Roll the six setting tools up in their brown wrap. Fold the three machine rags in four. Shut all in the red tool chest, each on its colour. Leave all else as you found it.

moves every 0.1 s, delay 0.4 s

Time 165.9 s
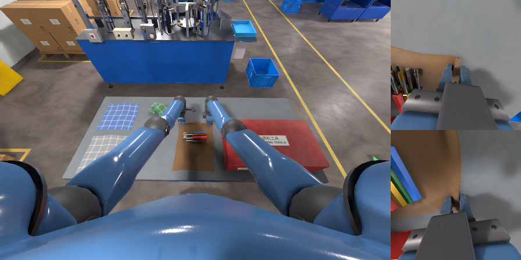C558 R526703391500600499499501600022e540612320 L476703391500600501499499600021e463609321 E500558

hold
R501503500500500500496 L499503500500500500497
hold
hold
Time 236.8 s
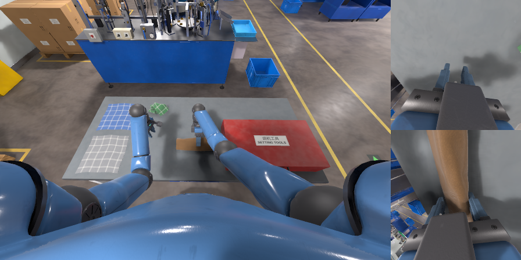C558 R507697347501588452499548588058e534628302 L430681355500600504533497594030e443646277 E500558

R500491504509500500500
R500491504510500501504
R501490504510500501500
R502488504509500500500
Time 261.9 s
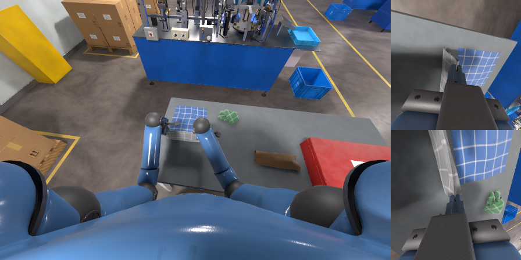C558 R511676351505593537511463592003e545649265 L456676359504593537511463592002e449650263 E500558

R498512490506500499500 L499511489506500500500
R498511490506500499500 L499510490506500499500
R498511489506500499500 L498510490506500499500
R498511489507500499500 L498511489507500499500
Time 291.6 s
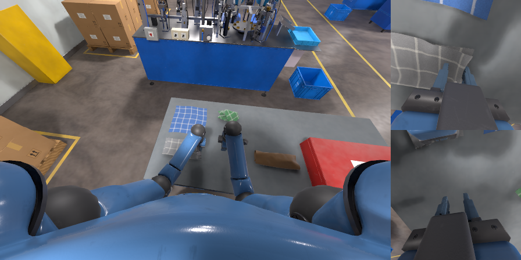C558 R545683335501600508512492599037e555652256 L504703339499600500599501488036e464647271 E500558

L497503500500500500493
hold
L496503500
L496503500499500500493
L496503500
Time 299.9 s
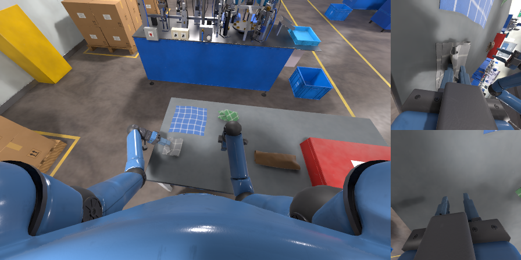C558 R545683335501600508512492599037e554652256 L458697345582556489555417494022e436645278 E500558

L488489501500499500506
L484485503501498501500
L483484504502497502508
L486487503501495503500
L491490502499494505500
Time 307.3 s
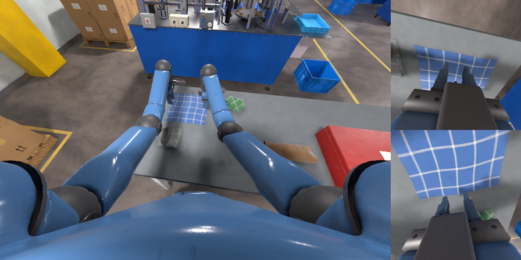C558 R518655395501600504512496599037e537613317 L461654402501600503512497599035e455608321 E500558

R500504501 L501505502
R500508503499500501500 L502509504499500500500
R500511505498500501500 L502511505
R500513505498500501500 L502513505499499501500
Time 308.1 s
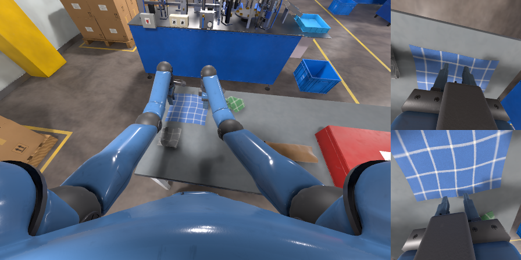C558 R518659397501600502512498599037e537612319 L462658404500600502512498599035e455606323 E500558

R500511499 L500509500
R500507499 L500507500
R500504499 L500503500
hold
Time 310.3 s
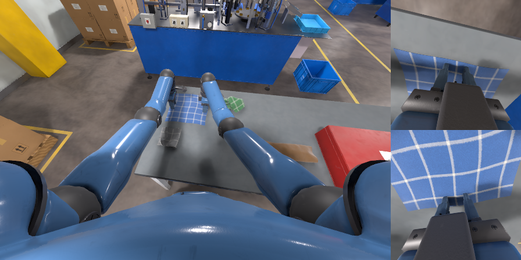C558 R518669398500600501512499599037e537610321 L462669405500600500512500599035e455601326 E500558

R500504500499500500495 L500505500500500500495
hold
R500504500500500500496 L500504500500500500496
hold
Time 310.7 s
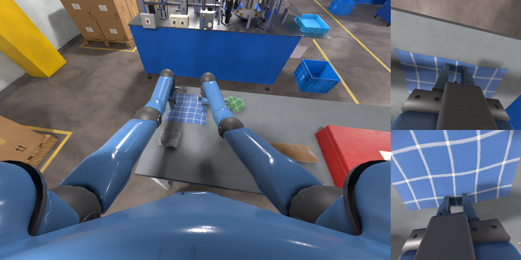C558 R518669398500600501512499599032e537610321 L462669405500600500512500599032e455601326 E500558

R500505500500500500495 L499505500499500499495
hold
R500504500499500500496 L500504500500500500496
hold
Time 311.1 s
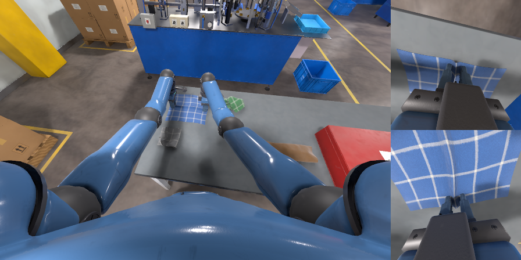C558 R517669398500600500512500599023e537609321 L462669405499600501512499599023e455602326 E500558

R500505500 L500505500
hold
R500504500
hold
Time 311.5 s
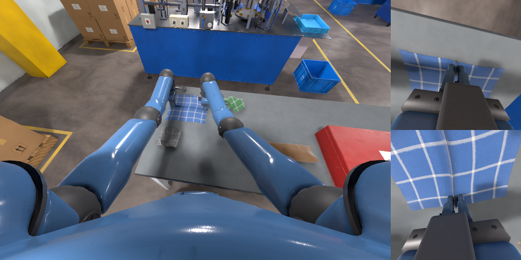C558 R517669398500600500512500599014e537609321 L462669405500600501512499599014e455601326 E500558

hold
R500505500
L500504499
hold
R500504499 L500505500
hold
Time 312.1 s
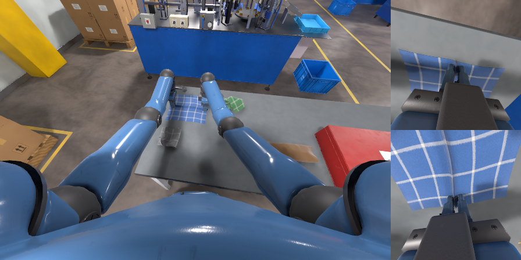C558 R517669398500600500512500599014e537609321 L462669405500600501512499599014e455601326 E500558

hold
R500505500
L499504500
hold
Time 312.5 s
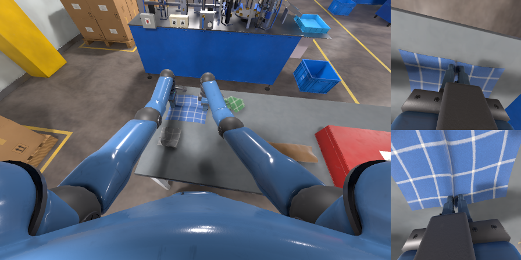C558 R517669398500600500512500599014e537609321 L462669405500600501512499599014e455602326 E500558

hold
R500504500 L500505500
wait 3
R500505500 L500504500
hold
hold
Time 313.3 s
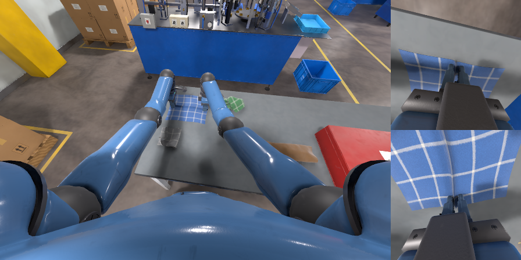C558 R517669398500600500512500599014e537609321 L462669405500600501512499599014e455602326 E500558

R500504500 L500505500
hold
hold
R500505500
hold
L499504500
R500504500
L500505500
hold
R500505500
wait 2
L500504500
R500504500
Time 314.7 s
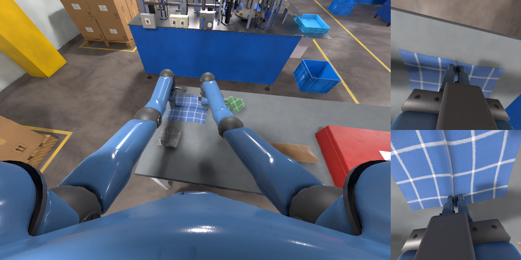C558 R517669398500600500512500599014e537609321 L462669405500600501512499599014e455602326 E500558

L500505500
hold
R500505500
hold
L499504500
hold
R500504500 L500505500
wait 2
R500505500
hold
L500504500
R500504500500500500496 L500504500499500500496
L500505500
R500505500500500501496 L500505500500500500496
R500505500500500501497 L500505499500500500497
L500504499
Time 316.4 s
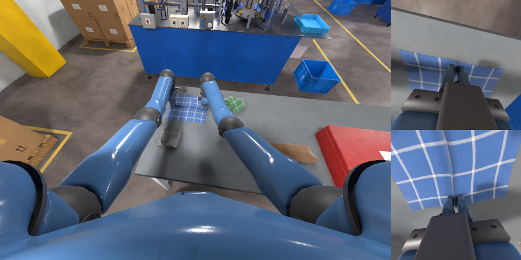C558 R517669398500600500512500599014e537609321 L462669405500600501512499599014e455602326 E500558

R500504500 L500505500499500500505
R500504500499500500509
R500505500
L500504500500500499500
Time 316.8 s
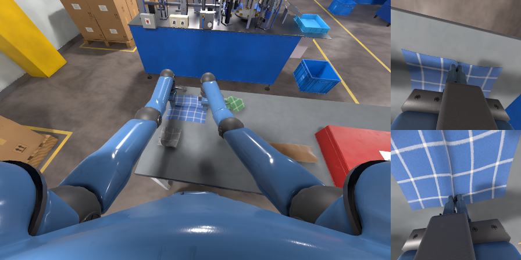C558 R517669398500600501513499599010e537610321 L462669405500600501512499599004e455602326 E500558

hold
R500504499500500500497 L500505500500500500497
hold
R500505500 L499505499
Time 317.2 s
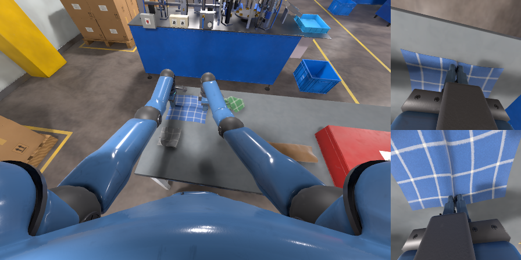C558 R517669398500600500513500599010e537609321 L462669405499600500511500599008e456601327 E500558

L499505499499500500506
R500504500499500500504
hold
R500505500500500500497 L500504500500500500497
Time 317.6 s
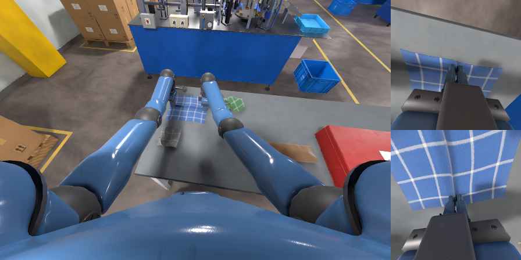C558 R517669398500600501513499599008e537610320 L462669405500600501511499599008e455602326 E500558

hold
L500505500
R501504500
hold
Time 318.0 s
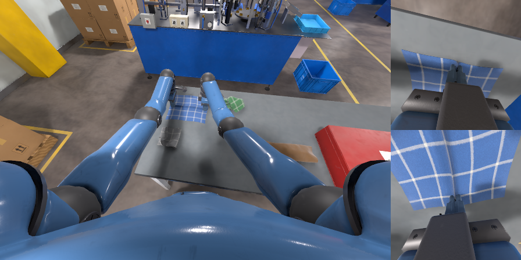C558 R517669398500600500513500599003e537609321 L462669405500600500511500599004e455601326 E500558

R500505500
hold
hold
hold
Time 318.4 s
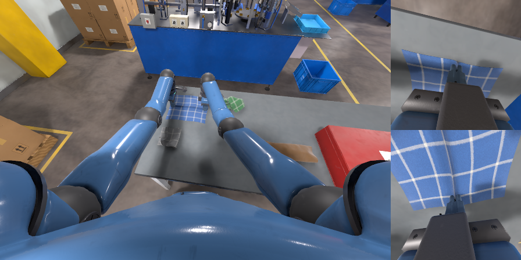C558 R517669398500600501513499599003e537610321 L462669405499600501511499599002e456602326 E500558

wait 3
R500499500 L500499500500500499500
R500494499500500500500 L500493499
R500487499502500500500 L500486499501500499500
R500481499 L500481498502501500500
R501480499502499499500 L499480498502501500500
R501480499502499499500 L499480499503500499500
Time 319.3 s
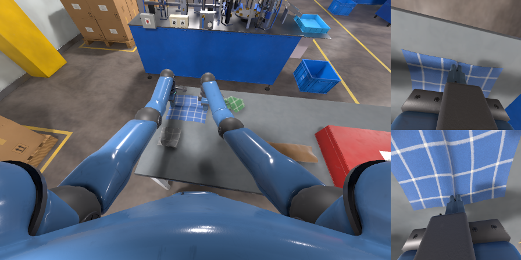C558 R517669398500600501513499599003e537610320 L462669405500600501511499599002e455603325 E500558

R500481500503500499500 L499481500503500499500
R499481502504500499500 L500482501503500500500
R500481502504500499500 L500481501504500500500
R500481502505500500500 L500480500505500499500
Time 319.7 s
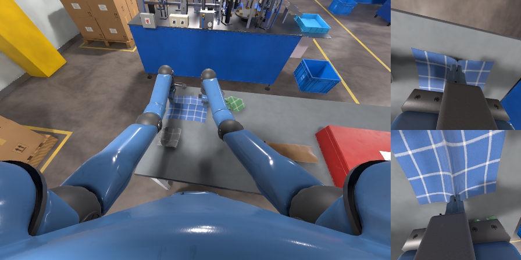C558 R518662397501600504512496599003e537612319 L462661404501600503512496599002e455607323 E500558

R500480501505500500500 L500480501505500499500
R501480501505500499500 L500481501505500499500
R501481501505500499500 L501482501506500499500
R501481500506500499500 L501482500506500500500
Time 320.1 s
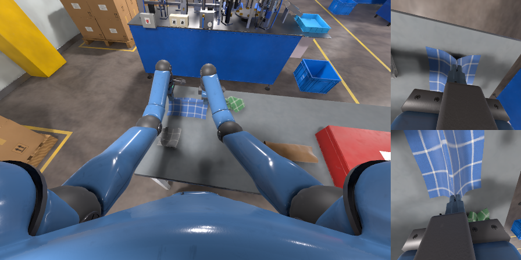C558 R518653398502600509512491599003e537613317 L462653404502600509512491599002e455610321 E500558

R501482500506500499500 L500482499506500500500
R500484499506500499500 L500484499506500499500
R500488498505500499500 L500488499505500499500
R500492498503500499500 L499491499503500500500
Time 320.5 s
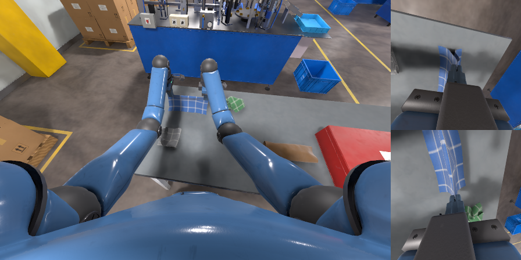C558 R518645398502599517512483598003e536615316 L462644405503598518512482598002e454612319 E500558

hold
R500499500 L500499500
hold
hold
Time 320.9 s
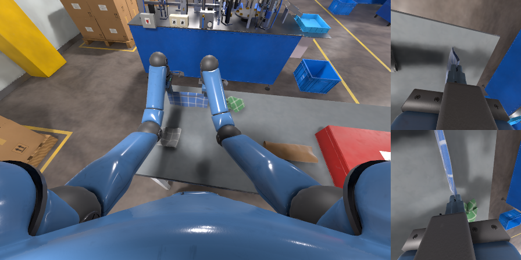C558 R518637398503597526512474596003e536617315 L462638405504596526512474596002e454615318 E500558

hold
hold
hold
hold
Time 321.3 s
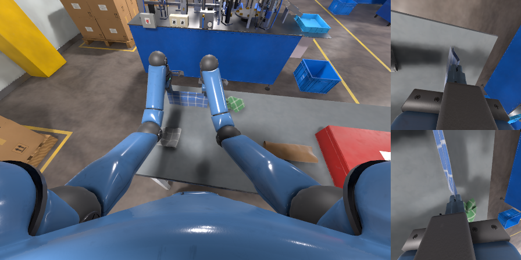C558 R518637398504596526511473596003e535617314 L462636404504596527512473596002e454615317 E500558

hold
hold
hold
hold
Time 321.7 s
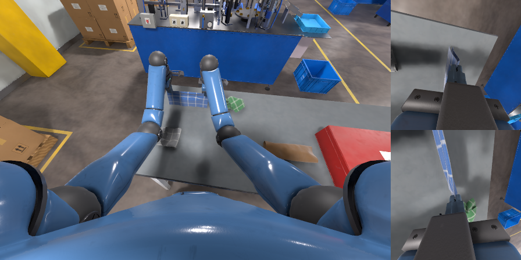C558 R518637398504596527511473596003e535617314 L462636404504596527512473596002e454615317 E500558

hold
hold
hold
hold
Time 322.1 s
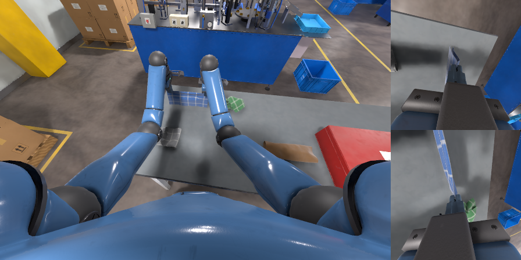C558 R518637398504596527511473596003e535617314 L462636404504596527512473596002e454615317 E500558

hold
hold
hold
hold
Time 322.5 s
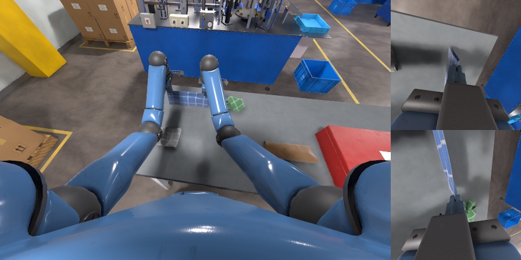C558 R518637398504596527511473596003e535617314 L462636404504596527512473596002e454615317 E500558

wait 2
R500502497502500500500 L499502498502500500500
R499505494504500500500 L499504495504500499500
R498508491505501499500 L498507492505499499500
R499509489506501499500 L498509490506499500500
R499510489506500499500 L499510489505500500500
R499510489505500499500 L499510489505500499500
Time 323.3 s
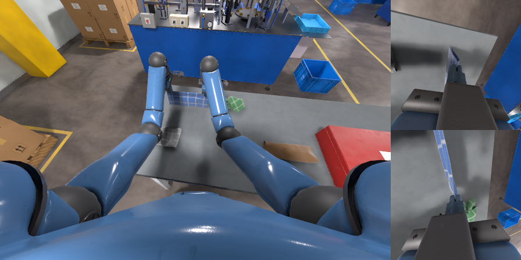C558 R518638397504596528511471595003e535618313 L462637404504596529512471595002e454616317 E500558

R499511489504500500500 L499511490505500499500
R499511490504500500500 L499512490504500500500
R499511490505500499500 L499511490504500500500
R499511490505500499500 L499511489505500499500
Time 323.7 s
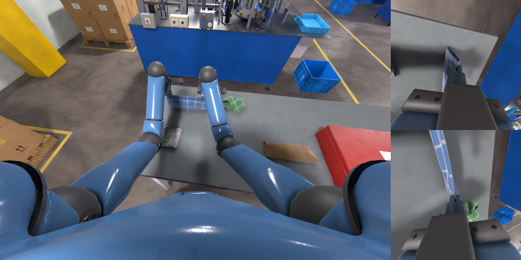C558 R517642393505593536512463592003e536626306 L461641400505593536511464593002e454624310 E500558

R498511489504500499500 L499511489505500499500
R498511489505500499500 L499511490505500499500
R499511489505500500500 L499511490505500500500
R499511489505500500500 L499511490505500500500
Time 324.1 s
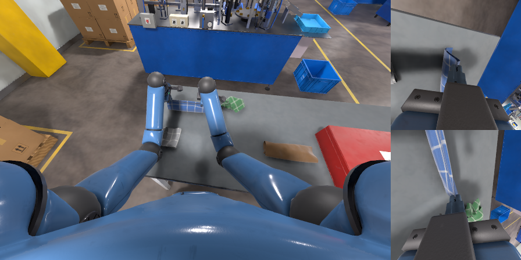C558 R517647388505590543511457590003e537632299 L461646395505590542510457590002e453631302 E500558

R499511489505500499500 L499510489505500499500
R499511489505500499500 L498510488505500499500
R499510489505500499500 L498510488505500499500
R498509489505500499500 L498509488505500499500
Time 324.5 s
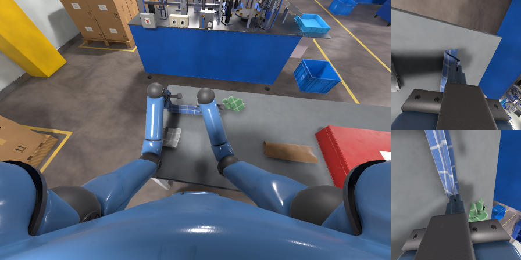C558 R516652383506587549511451586003e538638290 L460652390506587549510450586002e452638293 E500558

R498509489505500500500 L498510488505500500500
R499509488505500500500 L499510489505500500500
R499509488505500499500 L499509489505500499500
R499508487505500499500 L499508488505500499500
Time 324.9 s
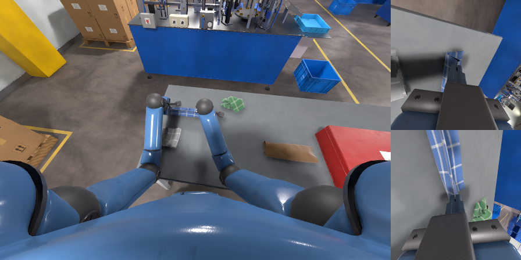C558 R515656378507583556510444582003e540643282 L460656385507583556509444582002e451643283 E500558

R499509487505500499500 L498508487505500499500
R498509487505500499500 L498507486505500499500
R498507487505500500500 L498507487505500500500
R499505489505500500500 L498506489505500500500
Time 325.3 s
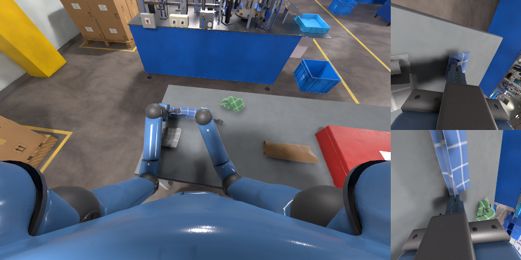C558 R515661373508578562510438578003e542647273 L459660380508578562509438578002e450647273 E500558

R498504492503500499500 L498504492
R499503495502500499500 L498502494502500500500
R499501498 L499502496
hold
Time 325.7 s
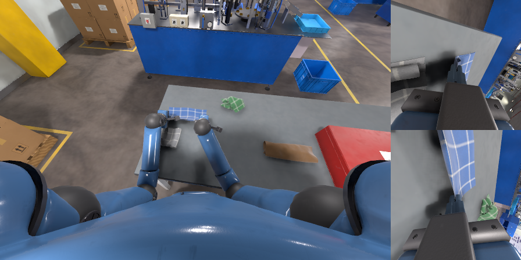C558 R514664367508573567510432573003e545650264 L458664374509573567508432573002e449650262 E500558

R500500499
hold
hold
hold
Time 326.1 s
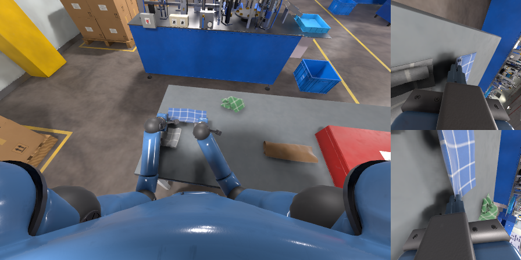C558 R514665365509572569509430571003e547650260 L458665372509572569508430571002e449651257 E500558

R500500500500500500514 L500499500500500500515
R500500500500500500512 L500499500500500500512
hold
L500500500
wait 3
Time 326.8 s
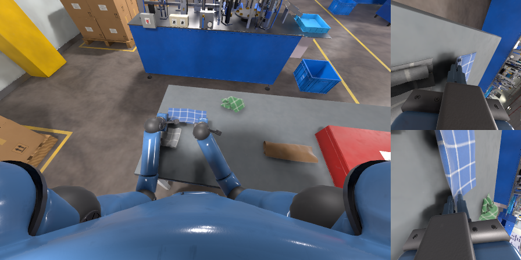C558 R514665365509572569509430571017e547650260 L458665372509572569508430571008e449651257 E500558

hold
R500491494 L499491494500500500504
R499484489500500500506 L499483489500500500503
R499484490499500500500 L500484490498503502500
R501487495496500501504 L502488494496507504500
R505490499494500501500 L504491498495509506500
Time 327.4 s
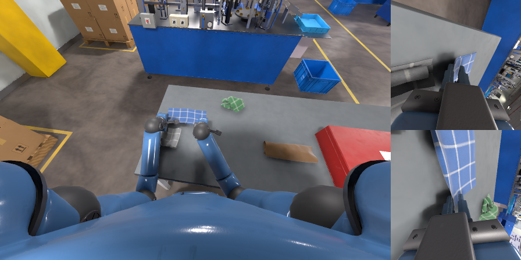C558 R514665365509572569509430571015e547650260 L458665372509572569508430571014e449651257 E500558

R510493501493500501505 L507493501494511508504
R513494502493500501500 L511494502493512509500
R516495501493500501503 L513495501493512509507
R519496501493500501500 L514496501492512508500
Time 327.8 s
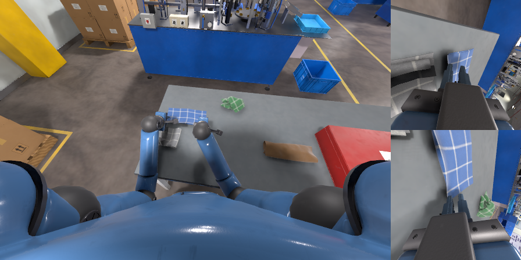C558 R513659362508573567509432573015e546650261 L458658369510574567514433573017e449651259 E500558

R521497501493501500500 L515497502492512508503
R522498501493501500500 L517498503493512509500
R523498502493500501500 L518498503493512509500
R523497502493500501500 L518498502493512508500
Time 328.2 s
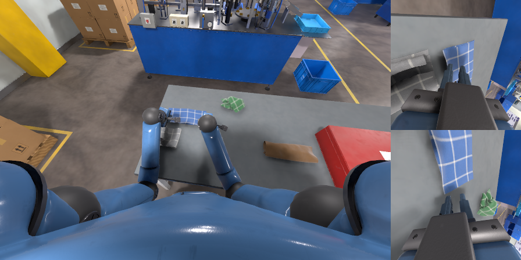C558 R519656362507580559510440580022e546649266 L462656369511581557535443574023e450649267 E500558

R522497502493500501504 L518499502493512508504
R520497503493500501500 L518500502493512508500
R518497502494500500506 L518500503494512507500
R518496503495500500500 L517500503494514505500
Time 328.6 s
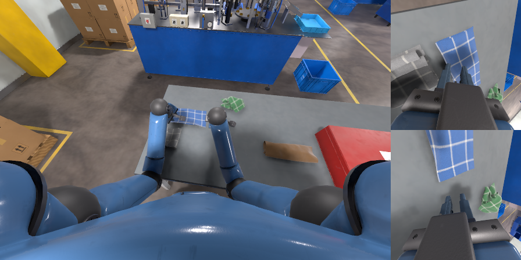C558 R529655363506586550511449586022e547648270 L470655370509589545556458572026e454646277 E500558

R518497504496500501500 L516500503495515504500
R518496504 L517500503496515503500
R518496504 L518500504496515503503
R518497504500500500500 L517500504497514503500
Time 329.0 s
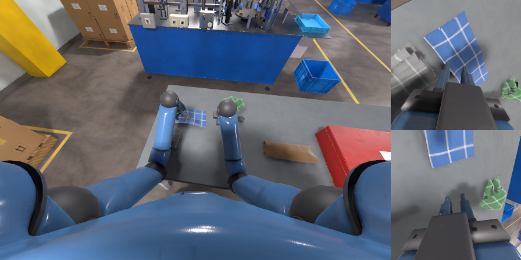C558 R538654364505591541511459590028e549646276 L478655371505594534573473563030e458642285 E500558

R518497506500500501504 L517500505498514502500
R519496507 L518501505498515502500
R519496506500500500505 L519501506497515503500
R519497506 L519502505496515504500
